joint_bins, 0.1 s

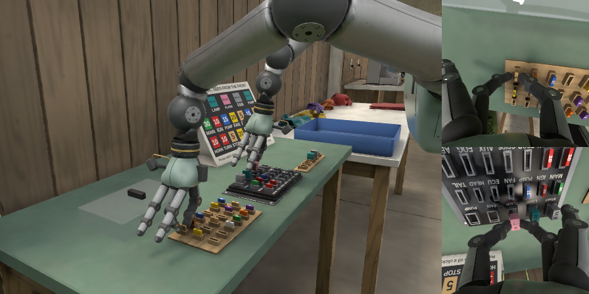R joints 114 11 -115 101 -60 11 100, 529 9 68, 14 10 -99, 16 98 12, 9, tips 0 -14 144, 23 82 144, 0 12 146, -23 87 141. L joints 115 42 -133 89 -68 13 -147, 580 377 32, 2 12 -99, -17 -98 -12, 10, tips 0 15 145, 23 -101 131, 0 -13 146, -23 -101 131. Torso joints 680. Base. Camera 262 951 373, 36 -90 -26, -93 -37 -1

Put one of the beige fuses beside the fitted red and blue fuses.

127 128 128 129 128 127 129 0 128 128 128 128 128 128 128 128 128 128 128 128 128 128 128 129 128 128 129 8 128 126 128 128 128 128 128 131 129 128 128 128 128 128 128 128
